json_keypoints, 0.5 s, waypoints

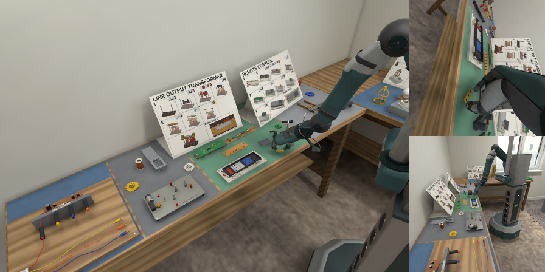R 83 552 25, 39 21 -90, -48 88 0, 16, tips 15 25 124, 16 69 125, 6 43 74. Base. Camera -799 308 785, 63 48 -61, 57 -82 -6
{"arm": {"points": [37.0, 526.3, 132.9, 92.1, 536.0, 25.2, 74.5, 567.8, 25.2], "thumb": [14.9, 24.6, 124.0], "index": [15.5, 68.9, 125.3], "middle": [6.1, 43.2, 74.4]}, "base": [0.0, 0.0, 0.000]}

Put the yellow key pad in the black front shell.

{"arm": {"points": [36.9, 526.5, 125.5, 92.3, 536.2, 18.0, 75.0, 567.8, 18.0], "thumb": [14.7, 24.7, 124.1], "index": [15.4, 68.9, 125.3], "middle": [5.9, 43.3, 74.1]}}
